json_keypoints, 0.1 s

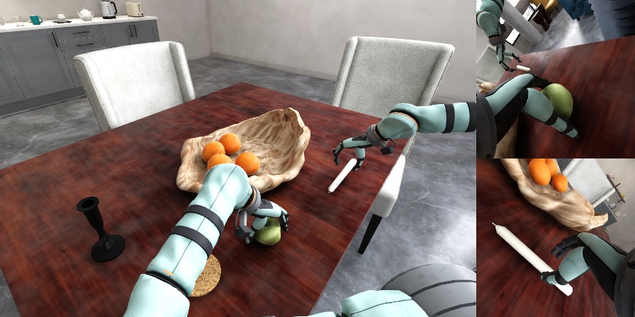R 641 40 42, 0 0 -100, 71 71 0, 40, tips 13 13 104, 18 65 105, 3 66 105. L 415 331 19, 0 0 -100, -34 94 0, 81, tips 13 10 103, 18 -89 104, 3 -90 105. Camera 39 430 496, 82 -7 -56, -8 -100 0
{"right": {"points": [641.0, 40.2, 162.0, 619.7, 19.0, 42.0, 661.9, 61.4, 41.9], "thumb": [12.8, 13.1, 104.3], "index": [17.7, 65.3, 105.3], "middle": [3.4, 65.9, 105.3]}, "left": {"points": [414.6, 330.6, 139.4, 397.4, 378.3, 19.6, 431.8, 283.8, 19.2], "thumb": [12.7, 10.4, 103.3], "index": [17.8, -89.0, 104.3], "middle": [3.4, -89.5, 105.2]}}

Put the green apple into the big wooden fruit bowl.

{"right": {"points": [641.1, 40.3, 161.8, 619.7, 19.2, 41.8, 662.0, 61.6, 41.8], "thumb": [12.8, 12.6, 104.6], "index": [17.7, 65.2, 105.7], "middle": [3.4, 66.0, 105.4]}, "left": {"points": [414.6, 330.5, 139.7, 397.9, 376.9, 19.8, 431.4, 285.1, 19.5], "thumb": [12.7, 5.4, 104.3], "index": [17.8, -84.0, 105.3], "middle": [3.4, -84.5, 105.3]}}
